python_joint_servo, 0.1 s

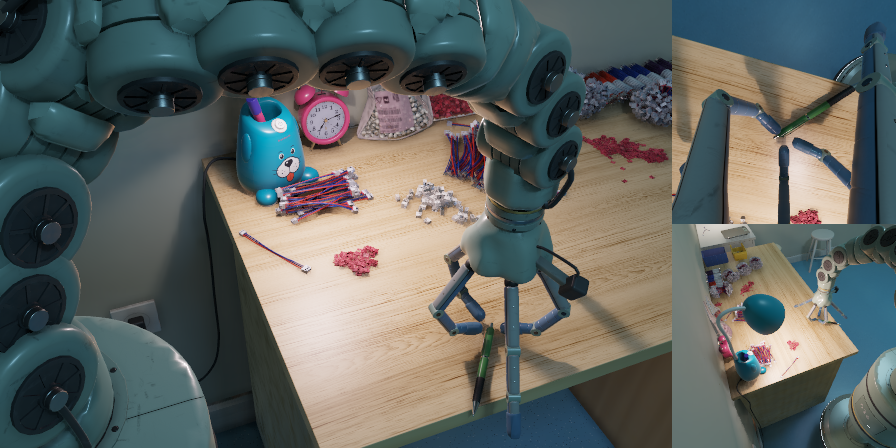R joints 54 14 29 18 -45 19 -123, 86 -496 1, 3 -3 -100, 63 77 0, 22, tips 0 -17 165, 138 -45 166, 10 14 165, -10 14 165, -137 -44 167. Torso joints 26. Camera -365 -125 634, 72 -27 -63, -36 -93 0
arm.servo_j([0.941, 0.249, 0.503, 0.314, -0.793, 0.329, -2.151])
arm.gripper.move(0.022)
arm.move_thumb(0.000, -0.017, 0.165)
arm.move_index(0.138, -0.045, 0.166)
arm.move_middle(0.010, 0.014, 0.165)
arm.move_ring(-0.010, 0.014, 0.165)
arm.move_little(-0.137, -0.044, 0.167)
torso.move(0.026)

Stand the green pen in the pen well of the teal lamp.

arm.servo_j([0.939, 0.253, 0.505, 0.314, -0.790, 0.324, -2.153])
arm.move_thumb(0.000, -0.018, 0.165)
arm.move_middle(0.011, 0.014, 0.165)
arm.move_little(-0.139, -0.046, 0.165)
